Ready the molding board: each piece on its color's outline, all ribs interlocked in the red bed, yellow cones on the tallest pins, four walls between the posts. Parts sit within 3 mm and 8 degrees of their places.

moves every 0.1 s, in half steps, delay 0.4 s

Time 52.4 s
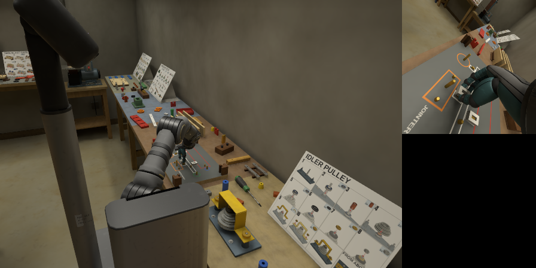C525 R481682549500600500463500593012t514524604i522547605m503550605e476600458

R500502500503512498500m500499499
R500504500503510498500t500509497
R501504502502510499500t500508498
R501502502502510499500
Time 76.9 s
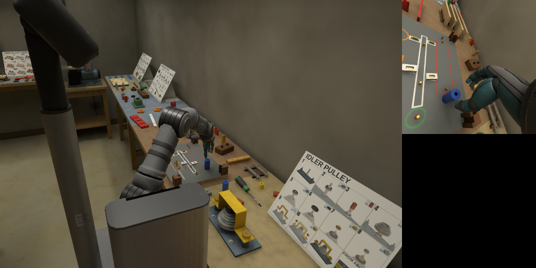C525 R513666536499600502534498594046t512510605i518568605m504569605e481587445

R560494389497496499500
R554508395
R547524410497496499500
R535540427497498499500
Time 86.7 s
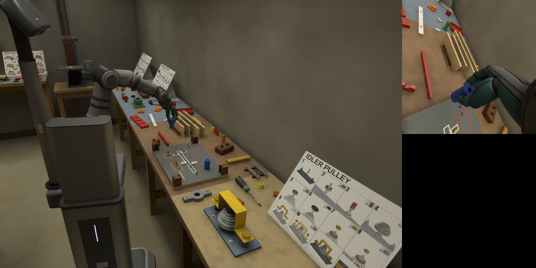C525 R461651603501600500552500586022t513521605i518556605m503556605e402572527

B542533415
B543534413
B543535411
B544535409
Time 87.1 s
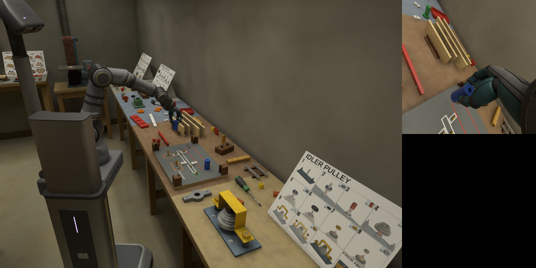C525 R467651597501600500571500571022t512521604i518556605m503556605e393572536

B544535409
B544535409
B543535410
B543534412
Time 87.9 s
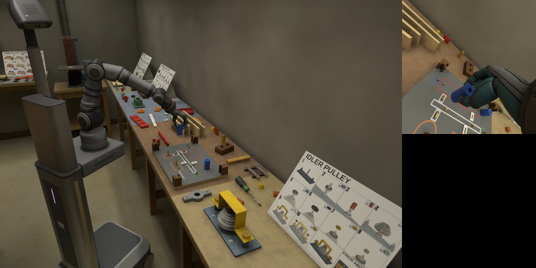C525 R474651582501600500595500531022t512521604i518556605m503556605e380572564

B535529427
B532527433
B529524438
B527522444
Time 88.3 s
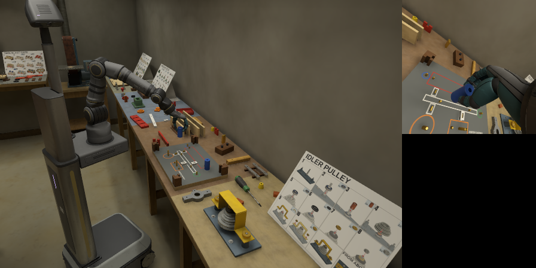C525 R475650573500600499600500505022t512521604i518556605m503556605e379572578

Rt501505499 B524520449
B521518456
B517516463
B514513470
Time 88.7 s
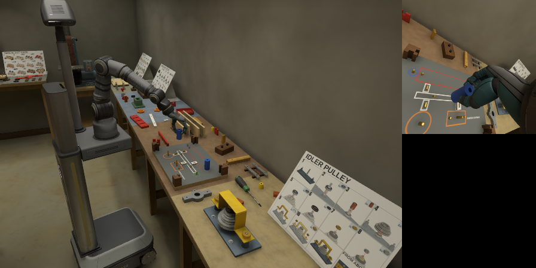C525 R474651568500600499599500488022t512521604i518556605m503556605e380572590

B510509477
B507506484
B504503492
hold
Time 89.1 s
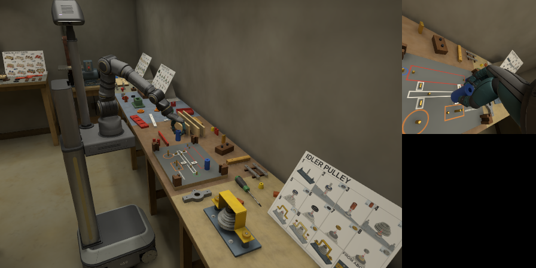C525 R473651563500600499597500474022t512521604i518556605m503556605e383572598

hold
hold
hold
R502500503
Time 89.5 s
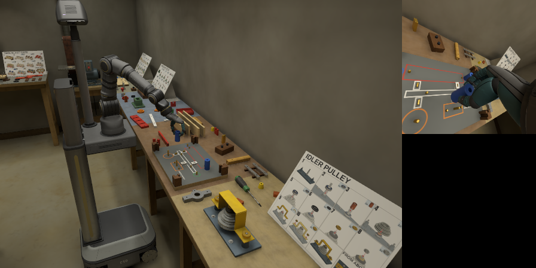C525 R472651562500600499596500471022t512521604i518556605m503556605e384572601

R503502512
R507504524500498500500
R513508544
R518512562501496497500
R523518583501494497500
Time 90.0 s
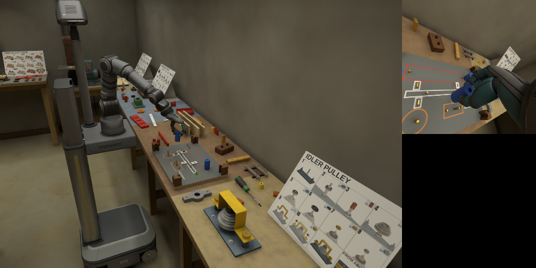C525 R473651562500600499596500471022t512521604i518556605m503556605e384572601

R527520600501492494500
R531524612499492496500
R531526617501492494500
R531534612502492496500
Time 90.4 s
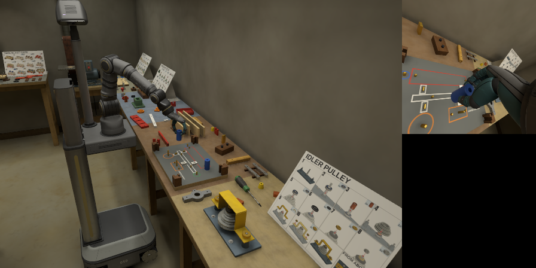C525 R474652568501600499596499472022t512521604i518556605m503556605e385571602

R528540602502492496500
R523548583t501507499i499496499m501497499
R520554564501496497500t501505499i499497499m501498499
R513560544
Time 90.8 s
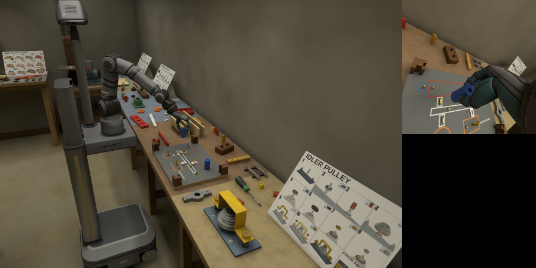C525 R478655583503600499597497475022t512521604i518556605m503556605e386571606

R508562529
R504554517
R504540509
R502524503
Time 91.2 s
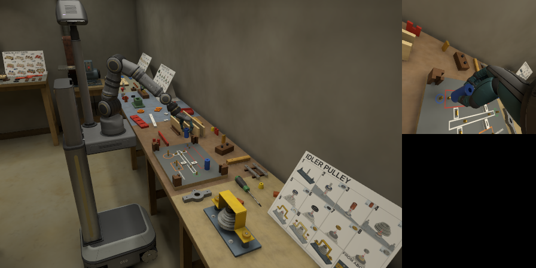C525 R482662597504600500598496479021t512521605i517556605m504556605e390572608

hold
hold
hold
hold
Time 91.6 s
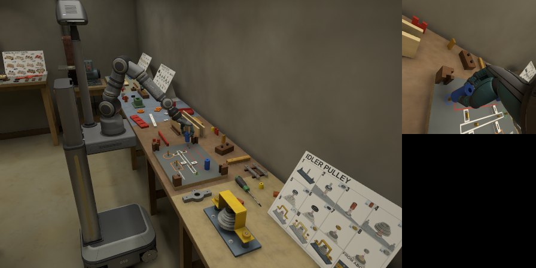C525 R483671601505600500598495479022t513521605i517556605m504555605e397574611

R503506501499500503500
R504512499501500504500
R504518499
R503522498
R502522499
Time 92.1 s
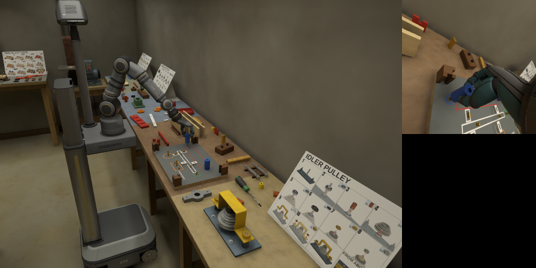C525 R483672601505600500598495479022t513521605i517556605m504555605e398574612

R500522500
R500522500
R499520498
hold
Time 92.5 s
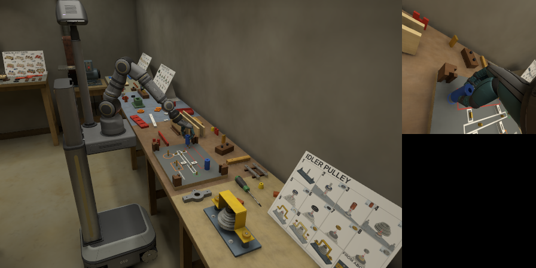C525 R484675601503600501598497479022t513521605i517556605m504555605e400575612

hold
hold
hold
Rt500504499i500498499m500499500
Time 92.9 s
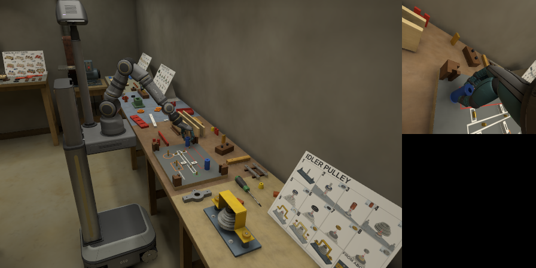C525 R484678601503600501598497479022t513521605i517556605m504555605e402576613

Rt500501500i500499500
Rt500499500i500501500m500501500
Rt500499500i500501500m500501500
Rt500498500i500502500m500502500
Rt500498500i500503500m500503500
Rt500494500i500506500m500507500
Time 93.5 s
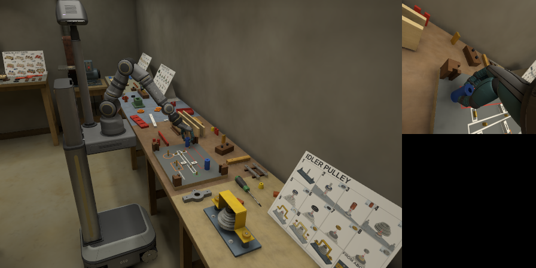C525 R483679601503600501598497479023t513521605i517556605m504556605e403577614

Rt500491500i500510500m500511500
hold
hold
hold
hold
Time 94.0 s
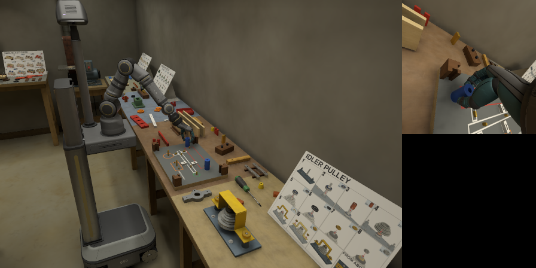C525 R483679601503600501598497479027t513519605i517559605m504558605e403577614

hold
R501490502
R501478502
R503460501
R503446501
R502440499
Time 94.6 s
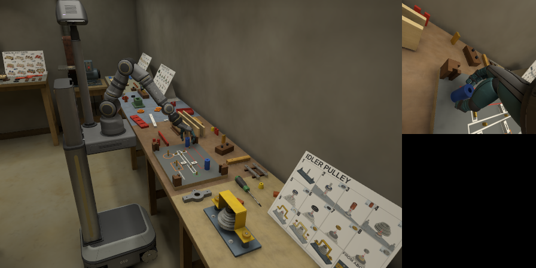C525 R483679601503600501598497479045t512510605i517568605m504568605e403577614

R500444500
R500460500
hold
hold
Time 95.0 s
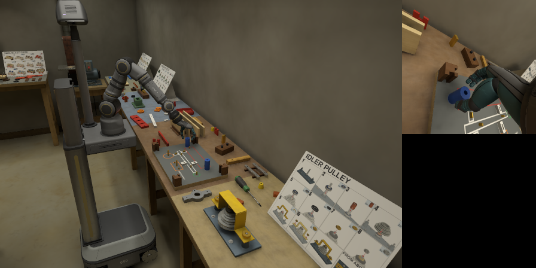C525 R484674601503600501598497479045t512510605i517568605m504568605e400575611

hold
hold
hold
hold
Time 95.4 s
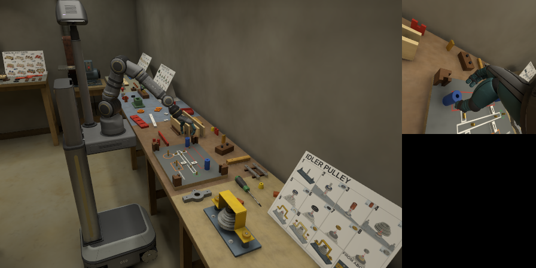C525 R484667601503600501598497479045t512510605i517568605m504568605e395573609

hold
R501500497
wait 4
R495488513500502500500
R490476528498506501500t500501500m500499500
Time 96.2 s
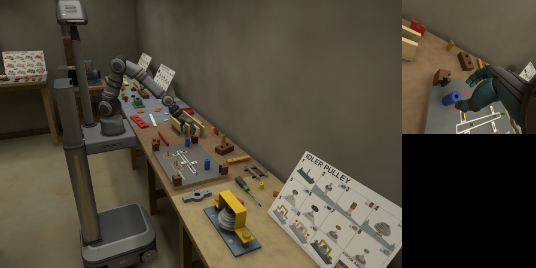C525 R484667600503600501598497479045t512510605i517568605m504568605e395573609

R480462552498512501500
R472456572499516503500i500499500
R462456594501520502500
R457460607501522502500t500501500
R452472618500524500500m500499500
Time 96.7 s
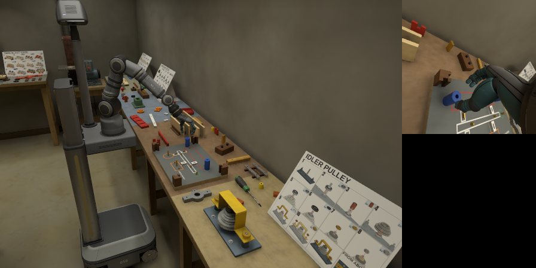C525 R483666602503600501598497478045t512510605i517568605m504568605e393573610

R452484620500524500500
R449494624498524501500t500505499i500497500m500498499
R449498624499524503500t500501500i500499500m500499500
R450500626501524502500t500504500i500498500m500498500
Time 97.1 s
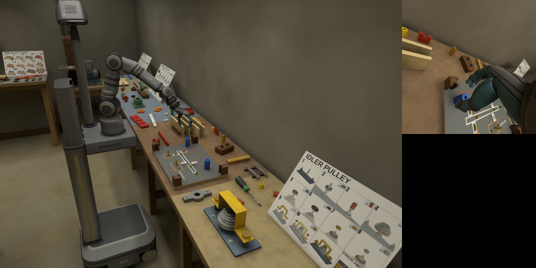C525 R478659615502600500595498469044t512511605i517567605m504568605e386570615

R452502628501524502500t500499500i501500500m500501500
R452502628501522502500m500499500e534510525
R452502628501522502500t500501500
R452502625501524502500t501500500i500499500
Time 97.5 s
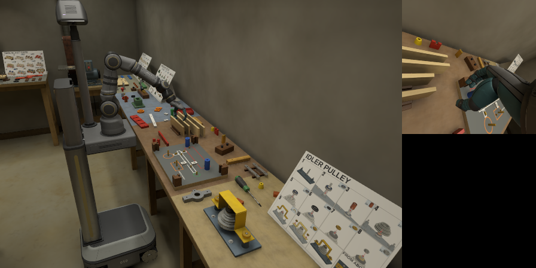C525 R470657634502600500590498457039t513514604i517566605m504566605e382570618

R449502624501524502500t501500500i499500500
R449502624499524503500t500501500i499499500m500499500
R448502625499522503500t499500500i499500500m499500500
R448502625501522502500t500504500i500497500m500499500
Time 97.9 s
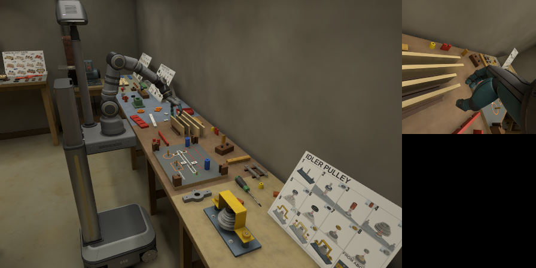C525 R462657654501600500584499446039t513514604i518565605m504566605e386571622

R448502625501522502500t500501500i500498500m500499500
R449504624500524500500t500503500
R450508622500524500500t499500500m500499500
R453522612500524500500t500499500m500499500
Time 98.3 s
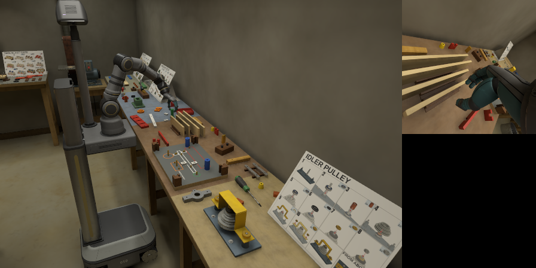C525 R454657673500600499576499436038t513514604i517565605m504565605e394575630

R458536599501520502500t500499500
R468554577501514502500
R479568558
R486580536
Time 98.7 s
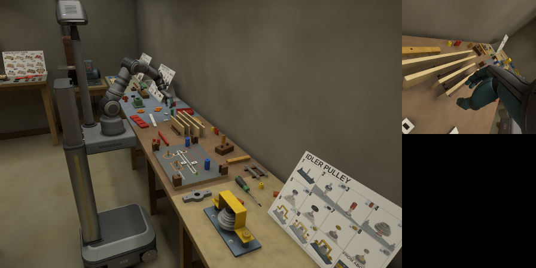C525 R446658693500600499568499426034t513516604i517563605m504564605e400582642

R491586523e515548533
R495586513
R497580507
R498566504
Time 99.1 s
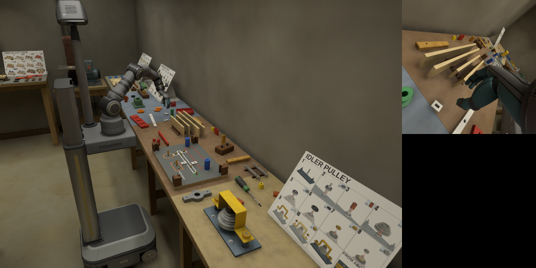C525 R440664706499600499561500421035t513516604i517563605m504563605e403593655

R498548501
R498530501
hold
hold
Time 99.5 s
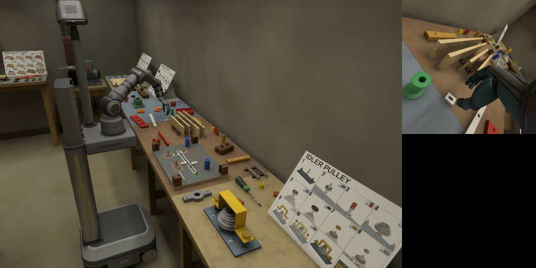C525 R439678710499600499561500420035t513516604i517563605m504563605e405600659

R502500499
hold
hold
hold
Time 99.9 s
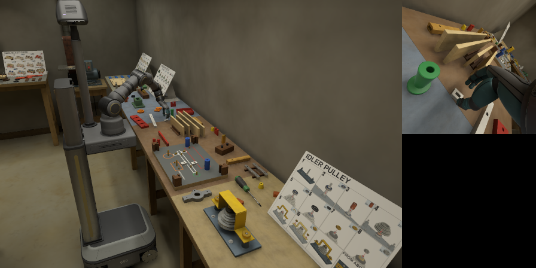C525 R438685711499600500561500420035t513516604i517563605m504563605e405603661

hold
hold
R501498497
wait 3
R503508498500502500500
R503520498
R503528498
R503530498
R502526499
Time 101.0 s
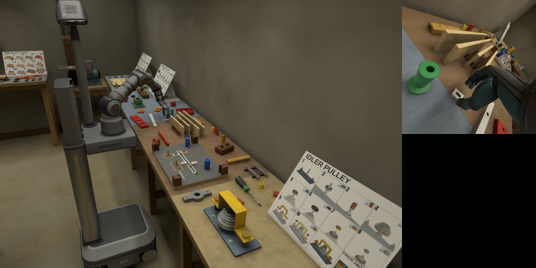C525 R438685711499600500561500420035t513516604i517563605m504563605e405603661

R501524497
R501516497
hold
hold
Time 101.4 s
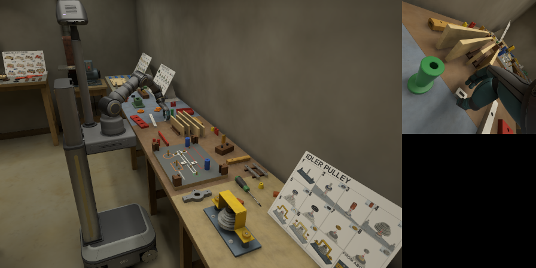C525 R439688711499600500560500420035t513516604i517563605m504563605e406605662

Rt500503500i500498500m500498500
R502500499t500505500i500496500m500495500
Ri500496500
Rt500504500i500496500m500495500
